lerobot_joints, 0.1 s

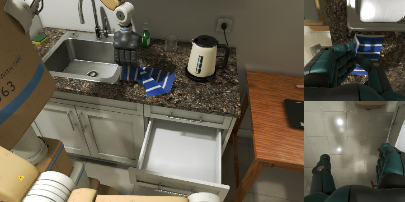R joints 51 13 50 15 -100 -84, 662 -242 1032, 0 0 -100, 0 100 0, 156, tips 0 -96 181, 43 93 184, 14 93 184, -14 93 184, -43 93 184. L joints -37 100 112 87 -52 -73, 271 556 1051, 0 0 -100, -2 100 0, 0, tips 0 9 180, 43 -11 183, 14 -11 183, -14 -11 183, -43 -11 183. Torso joints 719. Camera 595 -426 1784, -14 69 -71, 98 20 0
{"right_j1.pos": 51.2, "right_j2.pos": 12.7, "right_j3.pos": 50.2, "right_j4.pos": 14.5, "right_j5.pos": -99.9, "right_j6.pos": -83.8, "right_grip.pos": 100, "right_thumb_x.pos": 0.0, "right_thumb_y.pos": -95.8, "right_thumb_z.pos": 180.6, "right_index_x.pos": 42.7, "right_index_y.pos": 92.9, "right_index_z.pos": 183.7, "right_middle_x.pos": 14.2, "right_middle_y.pos": 92.9, "right_middle_z.pos": 183.7, "right_ring_x.pos": -14.2, "right_ring_y.pos": 92.9, "right_ring_z.pos": 183.7, "right_little_x.pos": -42.7, "right_little_y.pos": 92.9, "right_little_z.pos": 183.7, "left_j1.pos": -37.0, "left_j2.pos": 100.1, "left_j3.pos": 112.4, "left_j4.pos": 87.5, "left_j5.pos": -52.2, "left_j6.pos": -73.5, "left_grip.pos": 0, "left_thumb_x.pos": 0.0, "left_thumb_y.pos": 8.9, "left_thumb_z.pos": 179.9, "left_index_x.pos": 42.7, "left_index_y.pos": -10.6, "left_index_z.pos": 183.3, "left_middle_x.pos": 14.2, "left_middle_y.pos": -10.7, "left_middle_z.pos": 183.3, "left_ring_x.pos": -14.2, "left_ring_y.pos": -10.7, "left_ring_z.pos": 183.3, "left_little_x.pos": -42.7, "left_little_y.pos": -10.6, "left_little_z.pos": 183.2, "t1.pos": 719.5}

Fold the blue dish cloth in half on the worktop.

{"right_j1.pos": 51.0, "right_j2.pos": 12.6, "right_j3.pos": 50.7, "right_j4.pos": 14.4, "right_j5.pos": -100.2, "right_j6.pos": -83.7, "right_grip.pos": 100, "right_thumb_x.pos": 0.0, "right_thumb_y.pos": -95.8, "right_thumb_z.pos": 180.6, "right_index_x.pos": 42.7, "right_index_y.pos": 92.8, "right_index_z.pos": 183.7, "right_middle_x.pos": 14.2, "right_middle_y.pos": 92.8, "right_middle_z.pos": 183.7, "right_ring_x.pos": -14.2, "right_ring_y.pos": 92.8, "right_ring_z.pos": 183.7, "right_little_x.pos": -42.7, "right_little_y.pos": 92.8, "right_little_z.pos": 183.7, "left_j1.pos": -34.1, "left_j2.pos": 93.7, "left_j3.pos": 105.3, "left_j4.pos": 87.2, "left_j5.pos": -56.6, "left_j6.pos": -81.9, "left_grip.pos": 0, "left_thumb_x.pos": 0.0, "left_thumb_y.pos": -10.1, "left_thumb_z.pos": 169.7, "left_index_x.pos": 42.7, "left_index_y.pos": -2.2, "left_index_z.pos": 179.8, "left_middle_x.pos": 14.2, "left_middle_y.pos": -2.2, "left_middle_z.pos": 179.8, "left_ring_x.pos": -14.2, "left_ring_y.pos": -2.2, "left_ring_z.pos": 179.8, "left_little_x.pos": -42.7, "left_little_y.pos": -2.2, "left_little_z.pos": 179.8, "t1.pos": 719.3}
